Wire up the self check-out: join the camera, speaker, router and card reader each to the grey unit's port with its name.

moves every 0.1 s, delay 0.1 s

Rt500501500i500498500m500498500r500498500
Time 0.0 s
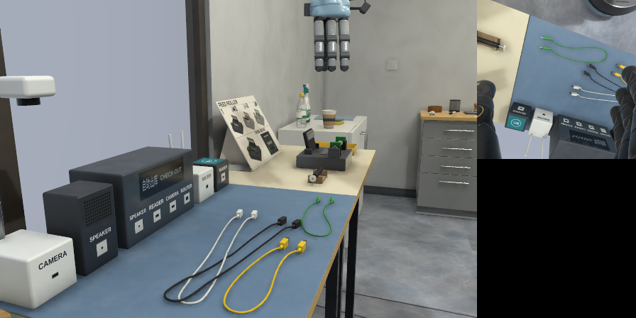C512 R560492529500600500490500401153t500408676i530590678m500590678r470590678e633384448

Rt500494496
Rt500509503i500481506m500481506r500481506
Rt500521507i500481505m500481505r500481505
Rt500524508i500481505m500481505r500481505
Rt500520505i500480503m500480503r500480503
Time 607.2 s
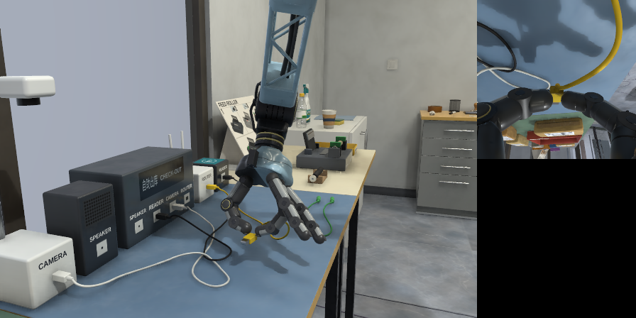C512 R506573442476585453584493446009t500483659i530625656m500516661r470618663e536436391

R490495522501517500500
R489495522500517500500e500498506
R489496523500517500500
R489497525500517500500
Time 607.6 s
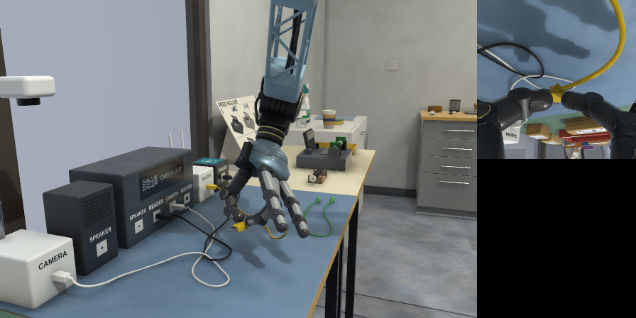C512 R501571451465585460569494427009t500483659i530625656m500516661r470618663e536434394

R490497526500517501500
R491497526500517501500
R491498526501517500500
R493498528501518500500
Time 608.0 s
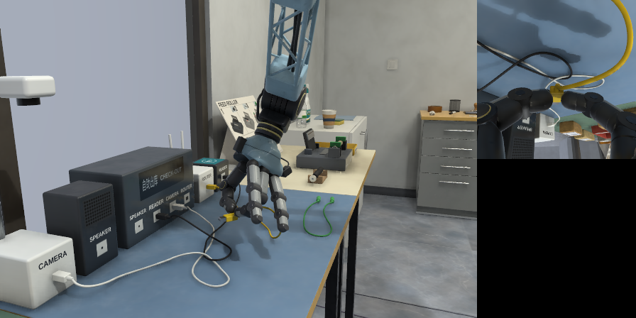C512 R497570461457585469549493413009t500483659i530625656m500516661r470618663e536433398

R494500531501518500500
R496500535500518500500e498504510
R496501537500518500500
R497502538501518500500
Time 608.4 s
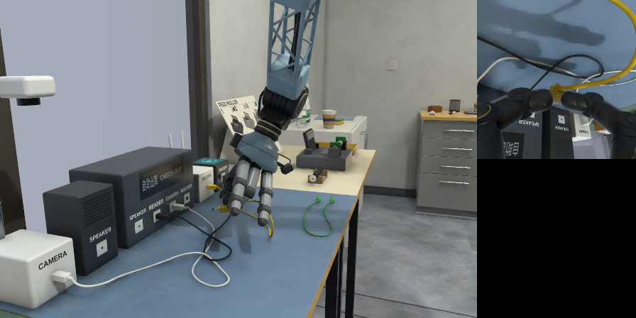C512 R494570475451585481526493404009t500483659i530625656m500516661r470618663e535434403

R497502538501518501500
R497502537501517501500
R497503536501517500500
R496504534501515500500
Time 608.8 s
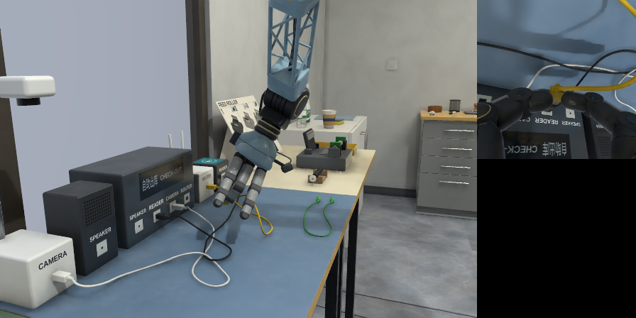C512 R493571490447585493502494400009t500483659i530625656m500516661r470618663e535436409

R495505532501514500500e497510509
R494510531500514500500
R493514530500515500500
R492516528501513500500
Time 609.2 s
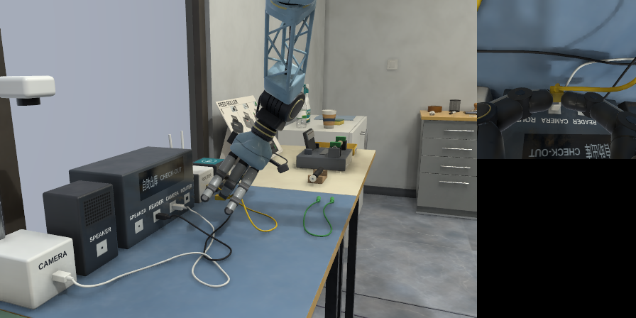C512 R490574504448585504482493402009t500483659i530625656m500516661r470618663e534441414

R491514525501511500500
R489510519501507500500
R488505515501504500500
R487502509
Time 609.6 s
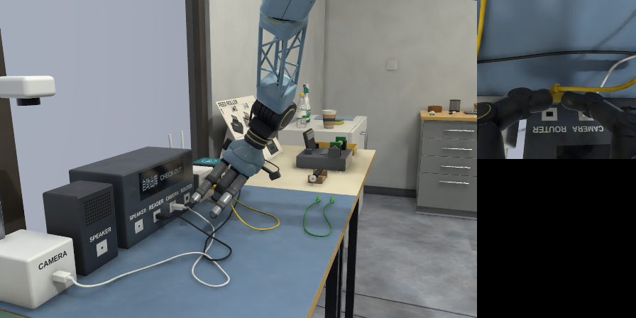C512 R486579513449585511469494405009t500483659i530625656m500516661r470618663e533446418

R486501506
R488500504
R491499502
Re499503499
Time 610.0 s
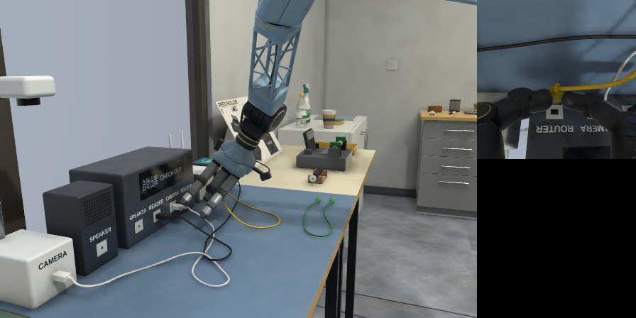C512 R481580516449585512468494405009t500483659i530625656m500516661r470618663e533447420

hold
R500500500
hold
hold
R498500501
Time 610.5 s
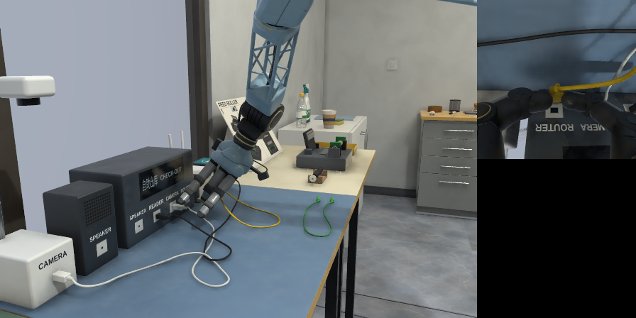C512 R480579516449585512468494405009t500483659i530625656m500516661r470618663e533448419

R496500502
R493499503
R491499504
R489499504
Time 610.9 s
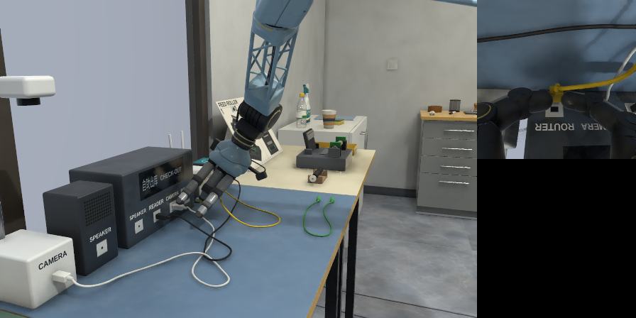C512 R478579516449585512468494405009t500483659i530625656m500516661r470618663e533448420

R489500504
R492499503
R494499502
hold
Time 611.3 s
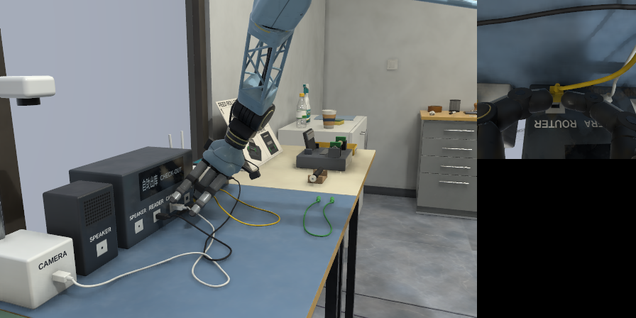C512 R475579518449585512468494405009t500483659i530625656m500516661r470618663e533449421

hold
hold
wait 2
R499500500
R498500501
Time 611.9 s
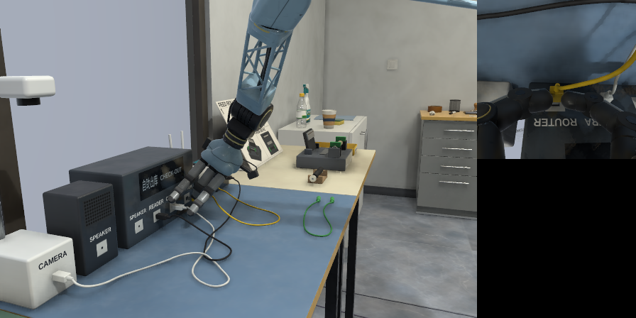C512 R474579518449585512468494405009t500483659i530625656m500516661r470618663e533449421

R497500501
R496500501
R496500501
R497500501
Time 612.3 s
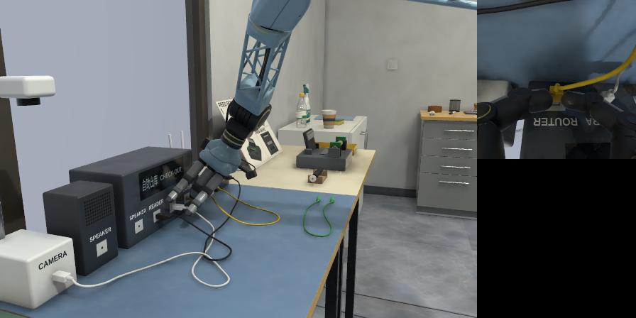C512 R472579519449585512468494405009t500483659i530625656m500516661r470618663e532450422

hold
R499499501
hold
hold
hold
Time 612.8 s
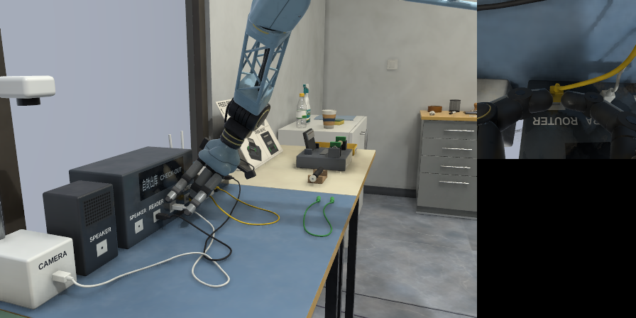C512 R472579519449585512468494405009t500483659i530625656m500516661r470618663e532450422

R496500502
R494500503
hold
hold
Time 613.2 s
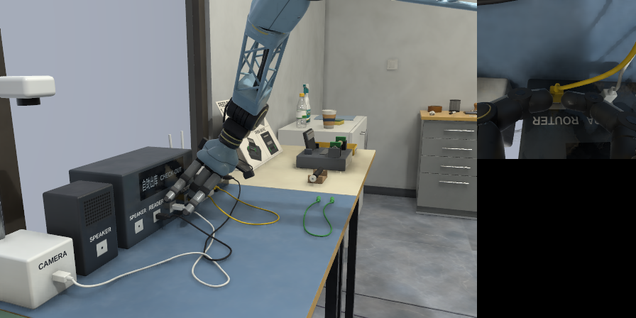C512 R471579519449585512468494405009t500483659i530625656m500516661r470618663e532450422

hold
R496500502
R495500503
R495500503
hold
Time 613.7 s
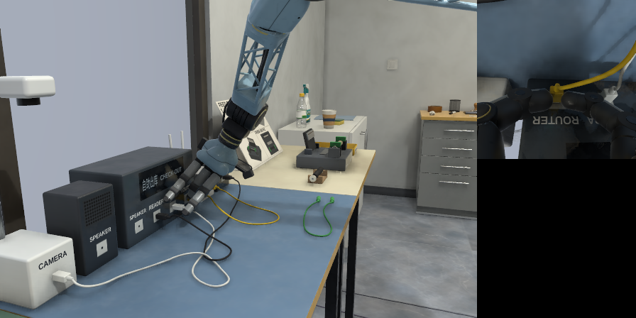C512 R471579519449585512468494405009t500483659i530625656m500516661r470618663e532451423

hold
R498500501
R500500500
R501500500
hold
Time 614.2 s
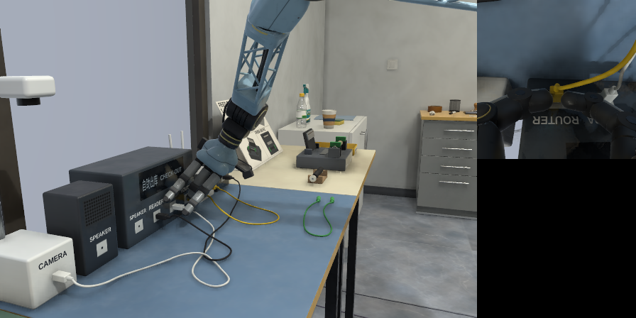C512 R471579519449585512468494405009t500483659i530625656m500515661r470618663e532450422

hold
Rt500509495m500486492r500503498
R500499500t500500499m500499500r500501500
Rt500499500m500501500
Rt500499500r500499501
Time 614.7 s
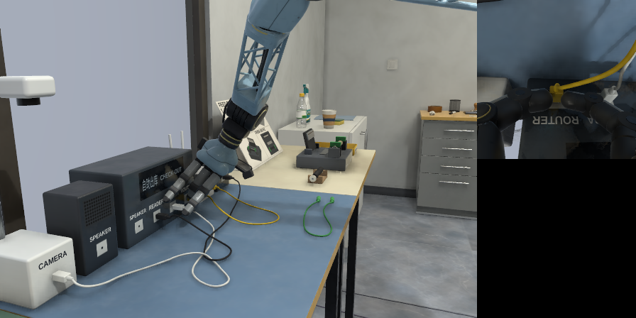C512 R471579519449585512468494405009t500483659i530625656m500515661r470619662e532450422

Rt500498500m500502500
Rt500496500m500503500r500502498
Rt500494500m500505500r500504496
Rt500495499m500504499r500505495
Ri500499501r500505496
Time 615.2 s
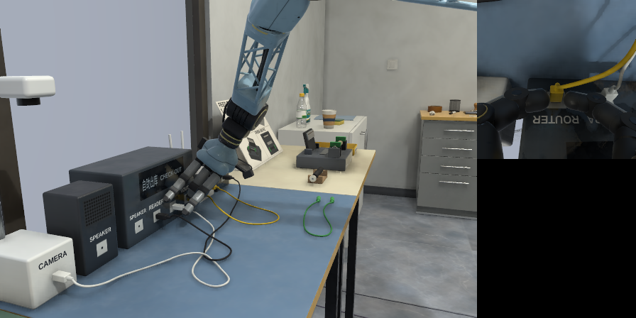C512 R471579519449585512468494405018t500479659i530625656m500519661r470617663e532450422

Rr500507494
Rr500508493
Rr500504496
R501499500
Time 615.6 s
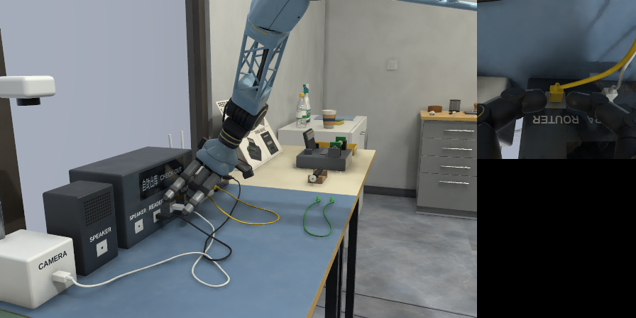C512 R471579519449585512468494405021t500477657i530624657m500521660r470624658e532450422

R503499500
R505499499r500501499
R506499497
R507500496
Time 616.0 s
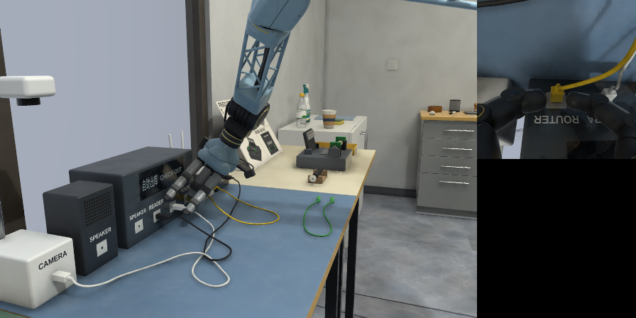C512 R472579519449585512468494405022t500477658i530624657m500521660r470624657e533449422

R507501497500501501500
R507502498
R506503498501502502500e499503492
R505503497502502502500
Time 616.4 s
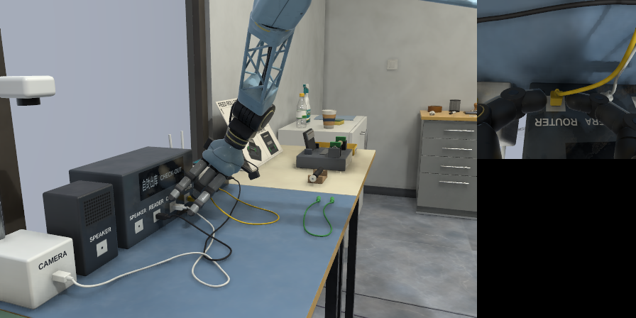C512 R475579518448584513467494406022t500477658i530624657m500521660r470625657e533449420

hold
hold
hold
hold
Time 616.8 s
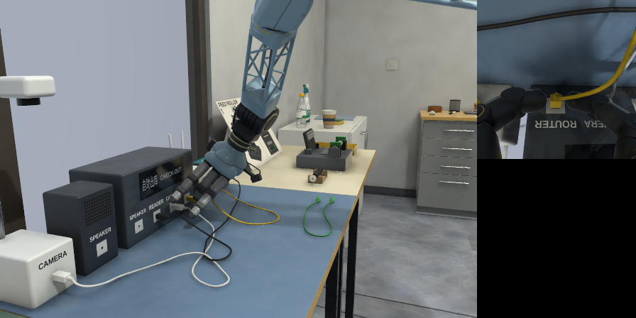C512 R476580517447583515466495406022t500477658i530624657m500521660r470625657e532450419

hold
hold
R500502500t500503500m500497500
R500504500t500505500m500495500
R500505501
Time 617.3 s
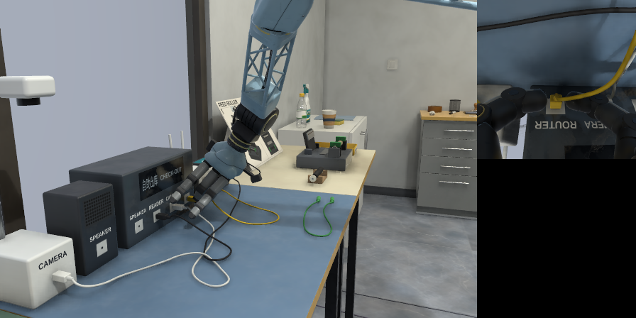C512 R476580517447583515466495406017t500478658i530624657m500519660r470625657e532450419

R499504501t500504500m500495500
Rt500503500
Rt500499500m500499500
Rt500502498i500497502m500494497r500497503
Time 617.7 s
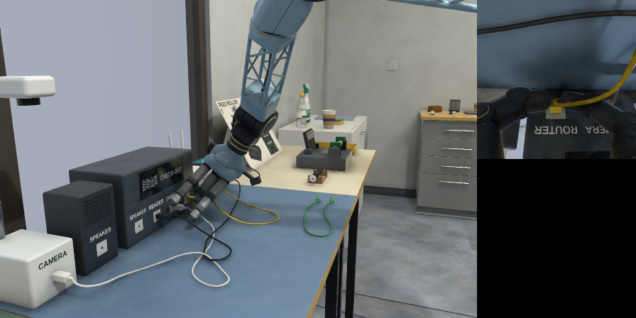C512 R475582518447583515466495406010t500482658i530624657m500515660r470625657e532451419

Rt500501500i500501500m500499500r500500501
Rt500501500i500501499m500499500
Rt500504499i500497503m500494498r500498502
Rt500500501i500501499m500500501r500500499
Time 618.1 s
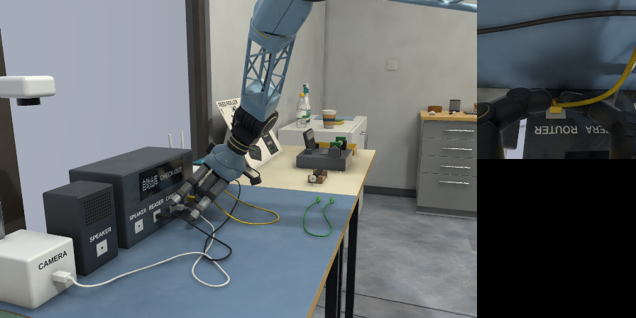C512 R475582518447583515466495406007t500483657i530624657m500513659r470624658e532451419

Rt500501501i500501499m500502501
R498500501r500503497
R496500502m500503501r500503497
R494500502m500501500r500503497
